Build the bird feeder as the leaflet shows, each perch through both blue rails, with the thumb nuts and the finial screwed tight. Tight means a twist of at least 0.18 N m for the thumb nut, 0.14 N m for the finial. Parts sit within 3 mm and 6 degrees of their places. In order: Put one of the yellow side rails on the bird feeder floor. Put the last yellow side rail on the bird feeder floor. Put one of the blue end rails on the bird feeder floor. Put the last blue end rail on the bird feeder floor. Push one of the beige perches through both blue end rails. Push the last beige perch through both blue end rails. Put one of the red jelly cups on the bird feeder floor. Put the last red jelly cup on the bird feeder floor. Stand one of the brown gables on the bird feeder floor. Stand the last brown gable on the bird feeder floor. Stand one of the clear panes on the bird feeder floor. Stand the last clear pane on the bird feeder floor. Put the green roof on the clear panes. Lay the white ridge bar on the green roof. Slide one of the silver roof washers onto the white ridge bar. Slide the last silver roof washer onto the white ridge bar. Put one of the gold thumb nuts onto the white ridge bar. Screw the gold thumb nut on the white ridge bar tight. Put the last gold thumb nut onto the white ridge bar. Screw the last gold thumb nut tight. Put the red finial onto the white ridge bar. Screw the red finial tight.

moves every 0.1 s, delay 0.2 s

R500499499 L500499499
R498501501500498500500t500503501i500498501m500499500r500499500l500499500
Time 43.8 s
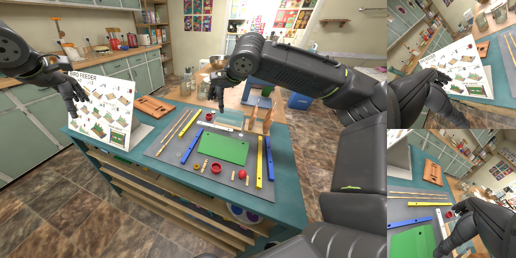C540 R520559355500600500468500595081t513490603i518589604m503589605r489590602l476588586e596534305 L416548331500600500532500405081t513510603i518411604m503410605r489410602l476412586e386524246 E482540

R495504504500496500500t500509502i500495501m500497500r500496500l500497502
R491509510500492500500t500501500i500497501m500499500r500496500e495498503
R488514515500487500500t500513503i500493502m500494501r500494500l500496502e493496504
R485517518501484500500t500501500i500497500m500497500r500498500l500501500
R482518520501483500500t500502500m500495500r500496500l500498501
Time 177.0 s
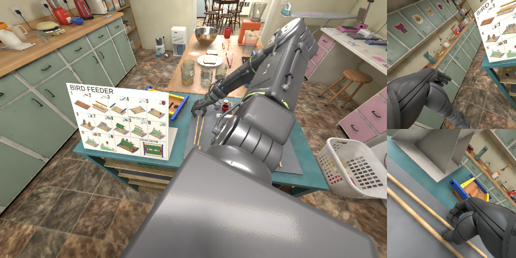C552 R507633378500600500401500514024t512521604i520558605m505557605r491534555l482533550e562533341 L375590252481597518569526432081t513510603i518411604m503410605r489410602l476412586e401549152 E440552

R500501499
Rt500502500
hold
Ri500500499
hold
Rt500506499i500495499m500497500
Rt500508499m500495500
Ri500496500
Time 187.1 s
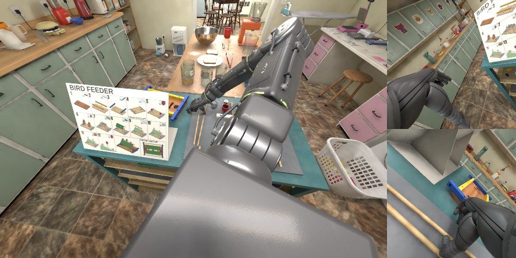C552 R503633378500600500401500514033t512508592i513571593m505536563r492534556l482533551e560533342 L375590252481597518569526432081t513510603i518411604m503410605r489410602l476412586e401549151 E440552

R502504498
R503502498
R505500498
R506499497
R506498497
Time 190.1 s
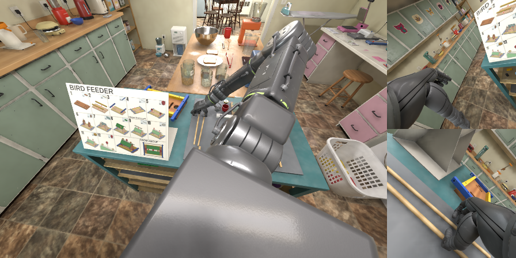C552 R508635377500600500401500514013t514521589i514557590m505536560r492534554l483533549e562534341 L375590252481597518569526432081t513510603i518411604m503410605r489410602l476412586e401549152 E440552

R500499499t500501502i499501503m500500504r500500503l500500502
Rt500499501i500501502m500500504r500500503
Rt500498501i499502501m500501503
Ri500501500m500501502l500500501
Rm500500501
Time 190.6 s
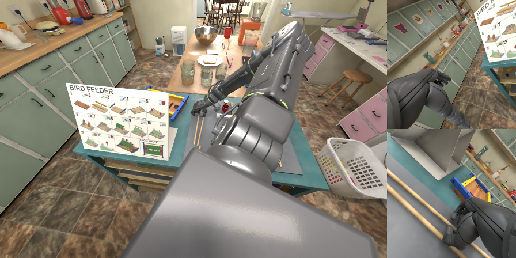C552 R507635377500600500401500514007t514525590i515554591m505536561r492534554l482533549e561534342 L375590252481597518569526432081t513510603i518411604m503410605r489410602l476412586e401549152 E440552

hold
hold
R500501499
R500502499
R501503499
R501504498
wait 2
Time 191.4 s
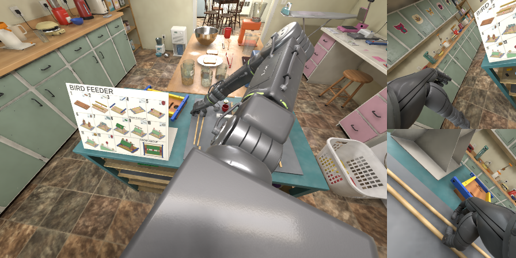C552 R507636378500600500401500514009t514524590i515555591m505536562r492534555l482533550e561535342 L375590252481597518569526432081t513510603i518411604m503410605r489410602l476412586e401549152 E440552

Rt501499501
hold
hold
R501499499t502499502
R501495500
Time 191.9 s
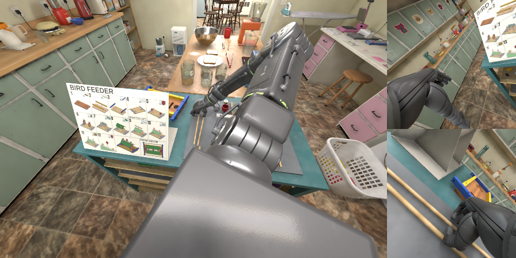C552 R507636378501600500401501514009t514524590i515555591m505536562r492534555l482533550e561535342 L375590252481597518569526432081t513510603i518411604m503410605r489410602l476412586e401549152 E440552

R501490500
R500487500t500496500i499503500
R498489499t499492500i499509500
R495493499t496487500i498514500
R493496499t498485505i499516506
